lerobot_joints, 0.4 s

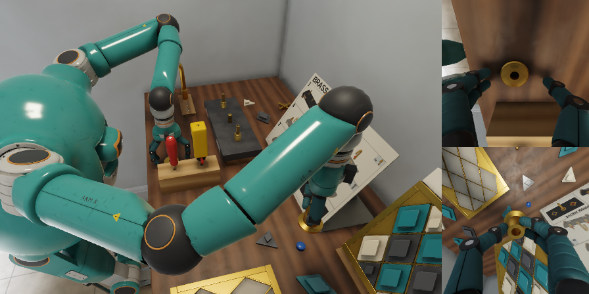R joints 100 66 -45 66 83 -115 -38, 585 -364 232, -1 0 -100, 50 87 0, 20, tips 0 -20 145, 12 14 146, -12 20 146. L joints 117 53 -98 136 -94 68 104, 315 86 30, 0 0 -100, 100 -4 0, 89, tips 0 56 146, 12 -49 147, -12 -51 147. Torso joints 423. Base. Camera 348 -658 692, 15 74 -65, 98 -21 -2
{"right_j1.pos": 99.9, "right_j2.pos": 66.1, "right_j3.pos": -45.2, "right_j4.pos": 65.5, "right_j5.pos": 83.4, "right_j6.pos": -115.0, "right_j7.pos": -38.4, "right_grip.pos": 16, "right_thumb_x.pos": 0.0, "right_thumb_y.pos": -19.8, "right_thumb_z.pos": 145.1, "right_index_x.pos": 11.5, "right_index_y.pos": 14.3, "right_index_z.pos": 145.8, "right_middle_x.pos": -11.5, "right_middle_y.pos": 20.0, "right_middle_z.pos": 145.9, "left_j1.pos": 116.6, "left_j2.pos": 53.3, "left_j3.pos": -97.7, "left_j4.pos": 135.6, "left_j5.pos": -93.5, "left_j6.pos": 68.2, "left_j7.pos": 104.0, "left_grip.pos": 71, "left_thumb_x.pos": 0.0, "left_thumb_y.pos": 56.2, "left_thumb_z.pos": 145.8, "left_index_x.pos": 11.5, "left_index_y.pos": -48.8, "left_index_z.pos": 146.6, "left_middle_x.pos": -11.5, "left_middle_y.pos": -50.9, "left_middle_z.pos": 147.0, "t1.pos": 423.5, "forward.pos": 0.0, "left.pos": 0.0, "turn_left.pos": 0.0}

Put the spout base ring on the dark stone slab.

{"right_j1.pos": 99.9, "right_j2.pos": 66.1, "right_j3.pos": -45.2, "right_j4.pos": 65.5, "right_j5.pos": 83.4, "right_j6.pos": -115.1, "right_j7.pos": -38.4, "right_grip.pos": 4, "right_thumb_x.pos": 0.0, "right_thumb_y.pos": 5.1, "right_thumb_z.pos": 134.1, "right_index_x.pos": 11.5, "right_index_y.pos": -0.8, "right_index_z.pos": 139.7, "right_middle_x.pos": -11.5, "right_middle_y.pos": -5.4, "right_middle_z.pos": 134.4, "left_j1.pos": 116.5, "left_j2.pos": 53.3, "left_j3.pos": -97.7, "left_j4.pos": 135.6, "left_j5.pos": -93.5, "left_j6.pos": 68.2, "left_j7.pos": 104.0, "left_grip.pos": 51, "left_thumb_x.pos": 0.0, "left_thumb_y.pos": 42.9, "left_thumb_z.pos": 142.7, "left_index_x.pos": 11.5, "left_index_y.pos": -37.0, "left_index_z.pos": 137.7, "left_middle_x.pos": -11.5, "left_middle_y.pos": -37.9, "left_middle_z.pos": 138.8, "t1.pos": 423.5, "forward.pos": 0.0, "left.pos": -0.1, "turn_left.pos": 0.0}
